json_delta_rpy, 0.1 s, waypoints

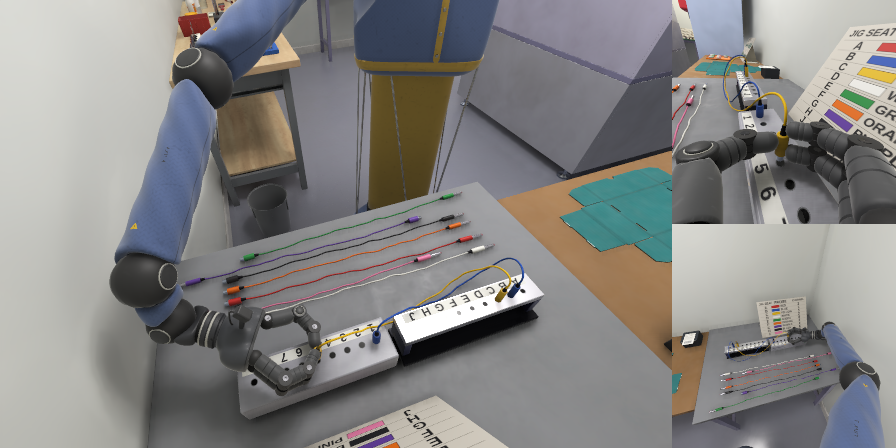R 971 -137 99, -5 96 -28, 100 7 6, 8, tips 0 -18 158, 15 11 160, -15 13 160. Base. Camera 1154 -40 652, -66 -17 -73, -19 98 -5

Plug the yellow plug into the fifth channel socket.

{"arm": {"position": {"x": 0.7, "y": 0.6, "z": -1.7}, "rotation": {"roll": -0.1, "pitch": 0.0, "yaw": -0.3}, "grip": 0.00, "thumb": {"thumb_x": 0.0, "thumb_y": 3.2, "thumb_z": -1.6}, "index": {"index_x": 0.0, "index_y": -1.9, "index_z": -1.1}, "middle": {"middle_x": 0.0, "middle_y": -3.2, "middle_z": -1.9}}, "base": {"forward": -0.1, "left": -0.1, "turn_left": -0.1}}
